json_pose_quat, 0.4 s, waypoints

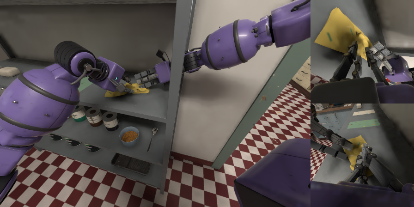R 692 -223 962, 58 69 -44, 62 -72 -31, 0. L 679 -155 970, 47 -57 -67, 25 -65 72, 19. Camera 213 -42 1232, 68 -38 -62, -48 -87 0
{"right": {"position": [0.692, -0.223, 0.962], "rotation": [0.303, -0.820, -0.220, -0.433], "gripper": 0.000}, "left": {"position": [0.679, -0.155, 0.970], "rotation": [0.364, 0.890, 0.211, 0.176], "gripper": 0.019}}

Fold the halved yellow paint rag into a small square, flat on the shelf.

{"right": {"position": [0.693, -0.223, 0.961]}, "left": {"position": [0.702, -0.114, 0.993], "rotation": [0.362, 0.888, 0.224, 0.175], "gripper": 0.022}}
